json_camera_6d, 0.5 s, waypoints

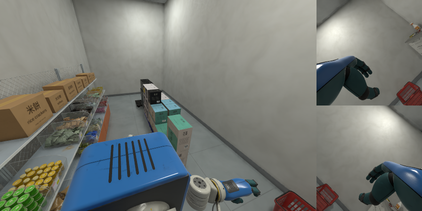R 456 500 74, 60 55 58, 67 -75 1, 44, tips 15 17 124, 21 76 126, 4 76 125. L 339 346 403, 66 62 42, -73 66 17, 44, tips 15 -18 124, 21 -76 125, 4 -77 125. Base. Head 72 25. Camera 1567, 0 -91 -42
{"right": {"position": [0.456, 0.500, 0.074], "rotation": [-0.437, -0.378, 0.816, 0.666, -0.746, 0.011], "gripper": 0.044, "thumb": [0.015, 0.017, 0.124], "index": [0.021, 0.076, 0.126], "middle": [0.004, 0.076, 0.125]}, "left": {"position": [0.339, 0.346, 0.403], "rotation": [0.173, 0.418, -0.892, -0.730, 0.662, 0.169], "gripper": 0.044, "thumb": [0.015, -0.018, 0.124], "index": [0.021, -0.076, 0.125], "middle": [0.004, -0.077, 0.125]}, "base": [0.000, 0.000, 0.000], "head": [1.256, 0.437]}

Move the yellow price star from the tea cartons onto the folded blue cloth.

{"right": {"position": [0.456, 0.500, 0.075], "rotation": [-0.437, -0.376, 0.817, 0.666, -0.746, 0.013], "gripper": 0.043, "thumb": [0.015, 0.017, 0.125], "index": [0.021, 0.076, 0.126], "middle": [0.004, 0.076, 0.125]}, "left": {"position": [0.339, 0.346, 0.403], "rotation": [0.172, 0.416, -0.893, -0.729, 0.663, 0.168], "gripper": 0.043, "thumb": [0.015, -0.018, 0.124], "index": [0.021, -0.077, 0.125], "middle": [0.004, -0.077, 0.125]}, "base": [0.001, 0.093, 0.000], "head": [1.254, 0.438]}
